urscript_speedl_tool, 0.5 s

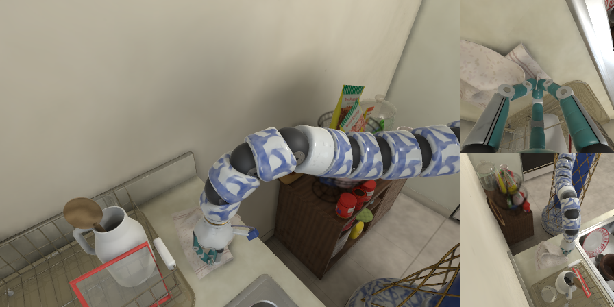R -78 616 333, -20 98 -7, -54 -16 -82, 0, tips 0 -9 148, 5 4 148, -5 4 148. Camera 1573, -2 64 77, 100 4 0

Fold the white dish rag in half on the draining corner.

speedl(in_tool([-0.001, 0.009, 0.025, 0.00, 0.00, 0.00]), a=5)
rq_move(178)
set_thumb([0.000, 0.000, 0.000])
set_index([0.000, 0.000, 0.000])
set_middle([0.000, 0.000, 0.000])
